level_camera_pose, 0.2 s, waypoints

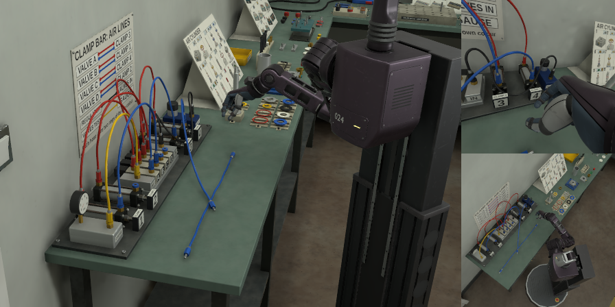R 15 788 1855, -41 87 -29, -59 0 81, 10, tips 12 23 105, 12 56 105, 6 36 62, -8 34 56, -18 33 50. Base. Camera 924, 1 45 89, 100 -3 0
R504697714459587471441500581010t500500500i500500500m500500500r500500500l500500500 B500500500

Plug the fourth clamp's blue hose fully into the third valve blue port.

R507699699467586461440513579010m499500500
